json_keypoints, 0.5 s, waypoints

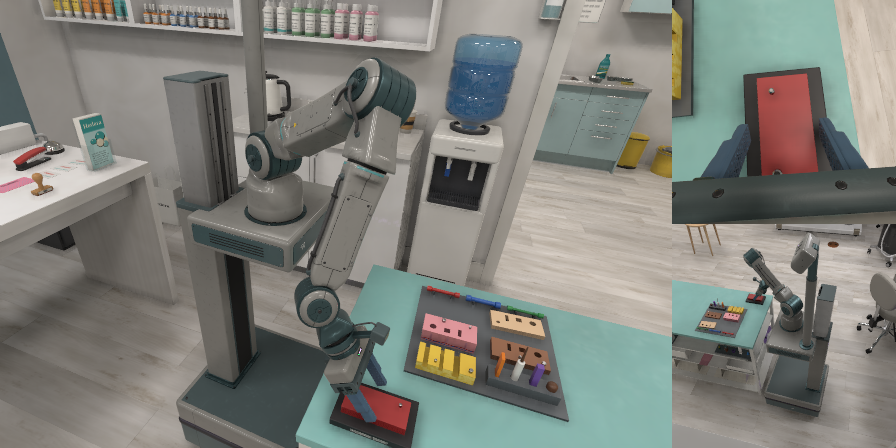R 449 -327 52, 54 1 -84, 2 -100 0, 68. Base. Camera 515 -763 666, -30 81 -50, 93 37 5
{"arm": {"points": [383.8, -328.4, 153.5, 447.4, -283.4, 52.4, 449.6, -370.9, 52.6]}, "base": [0.0, 0.0, 0.000]}

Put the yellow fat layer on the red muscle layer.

{"arm": {"points": [476.7, -190.1, 178.9, 530.1, -143.8, 72.7, 534.2, -230.7, 72.5]}}
